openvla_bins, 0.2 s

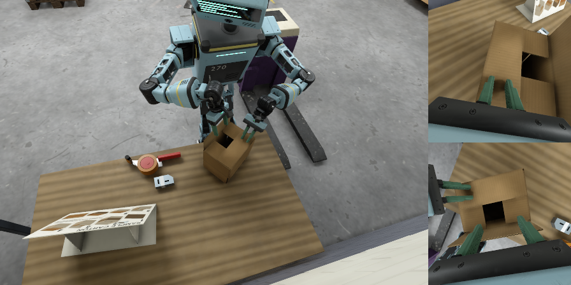R 33 -70 1007, 16 66 74, -59 66 -46, 73. L 166 -21 1103, -45 83 34, -79 -55 29, 23. Base. Camera 1115, 5 -53 -84

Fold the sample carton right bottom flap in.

107 116 137 111 147 115 117 128 128 128 128 128 128 55 128 128 128
